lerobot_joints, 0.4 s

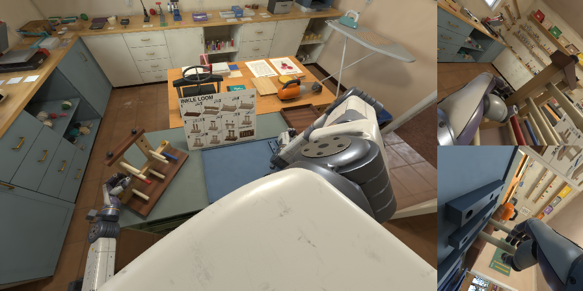R joints 40 73 -118 93 -12 -94 81, 244 -676 957, -26 -94 -20, 96 -27 0, 24, tips 15 27 124, 21 66 125, 4 66 125, -13 68 122, -27 69 109. L joints -1 17 -16 83 -50 17 149, 560 117 995, 40 -91 -11, -92 -40 -2, 16, tips 18 -32 124, 22 -63 127, 4 -63 126, -13 -63 122, -27 -59 108. Torso joints 910. Base. Camera 104 -43 1610, 45 -34 -82, -61 -79 0
{"right_j1.pos": 39.8, "right_j2.pos": 73.4, "right_j3.pos": -117.8, "right_j4.pos": 93.2, "right_j5.pos": -11.5, "right_j6.pos": -93.5, "right_j7.pos": 80.8, "right_grip.pos": 25, "right_thumb_x.pos": 15.1, "right_thumb_y.pos": 27.0, "right_thumb_z.pos": 123.8, "right_index_x.pos": 21.3, "right_index_y.pos": 66.4, "right_index_z.pos": 124.9, "right_middle_x.pos": 4.4, "right_middle_y.pos": 66.2, "right_middle_z.pos": 125.2, "right_ring_x.pos": -12.8, "right_ring_y.pos": 67.6, "right_ring_z.pos": 121.8, "right_little_x.pos": -27.4, "right_little_y.pos": 69.1, "right_little_z.pos": 109.4, "left_j1.pos": -0.6, "left_j2.pos": 17.0, "left_j3.pos": -15.9, "left_j4.pos": 83.2, "left_j5.pos": -49.7, "left_j6.pos": 17.3, "left_j7.pos": 149.2, "left_grip.pos": 17, "left_thumb_x.pos": 18.5, "left_thumb_y.pos": -32.2, "left_thumb_z.pos": 124.3, "left_index_x.pos": 21.6, "left_index_y.pos": -63.2, "left_index_z.pos": 126.8, "left_middle_x.pos": 4.2, "left_middle_y.pos": -63.3, "left_middle_z.pos": 125.8, "left_ring_x.pos": -12.8, "left_ring_y.pos": -62.8, "left_ring_z.pos": 122.2, "left_little_x.pos": -26.8, "left_little_y.pos": -59.0, "left_little_z.pos": 108.4, "t1.pos": 910.0, "forward.pos": 0.0, "left.pos": 0.0, "turn_left.pos": 0.0}

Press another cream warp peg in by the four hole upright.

{"right_j1.pos": 39.9, "right_j2.pos": 73.4, "right_j3.pos": -117.8, "right_j4.pos": 93.2, "right_j5.pos": -11.5, "right_j6.pos": -93.4, "right_j7.pos": 80.5, "right_grip.pos": 13, "right_thumb_x.pos": 15.0, "right_thumb_y.pos": 34.0, "right_thumb_z.pos": 123.8, "right_index_x.pos": 20.9, "right_index_y.pos": 59.6, "right_index_z.pos": 124.8, "right_middle_x.pos": 4.4, "right_middle_y.pos": 59.2, "right_middle_z.pos": 125.2, "right_ring_x.pos": -12.8, "right_ring_y.pos": 56.7, "right_ring_z.pos": 121.9, "right_little_x.pos": -27.5, "right_little_y.pos": 58.6, "right_little_z.pos": 109.5, "left_j1.pos": -0.8, "left_j2.pos": 15.2, "left_j3.pos": -14.5, "left_j4.pos": 81.0, "left_j5.pos": -48.7, "left_j6.pos": 19.8, "left_j7.pos": 148.1, "left_grip.pos": 1, "left_thumb_x.pos": 18.7, "left_thumb_y.pos": -60.6, "left_thumb_z.pos": 112.3, "left_index_x.pos": 20.0, "left_index_y.pos": -41.5, "left_index_z.pos": 118.7, "left_middle_x.pos": 4.9, "left_middle_y.pos": -54.1, "left_middle_z.pos": 122.0, "left_ring_x.pos": -12.3, "left_ring_y.pos": -57.2, "left_ring_z.pos": 120.4, "left_little_x.pos": -27.1, "left_little_y.pos": -59.0, "left_little_z.pos": 108.4, "t1.pos": 909.4, "forward.pos": 0.0, "left.pos": 0.1, "turn_left.pos": 0.0}
